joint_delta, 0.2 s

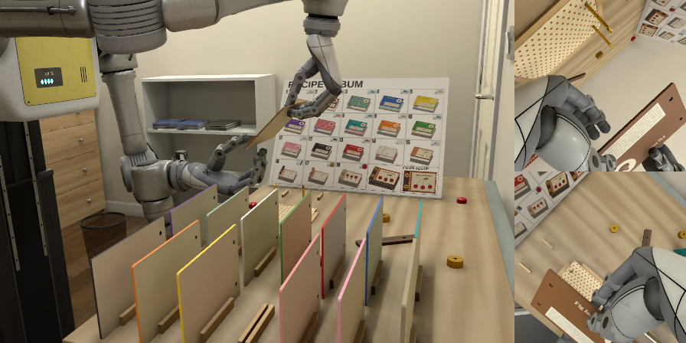R joints 84 19 -58 68 89 -102 59, 643 50 1088, -71 -1 -70, 70 12 -71, 0, tips 17 42 134, 25 58 135, 6 56 135, -12 53 131. L joints 6 2 -47 92 -91 -53 -95, 567 13 1012, 71 0 71, -70 -13 70, 27, tips 15 -29 134, 25 -72 135, 6 -72 135, -11 -73 131. Torso joints 774. Base. Camera 913 -821 1198, -36 90 -25, 93 36 -4

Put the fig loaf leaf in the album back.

R486508499531495506519501t499515495i498491497m500496498r500498499 L500501500500500501500501t500499500i500500500r500500500 B500500500
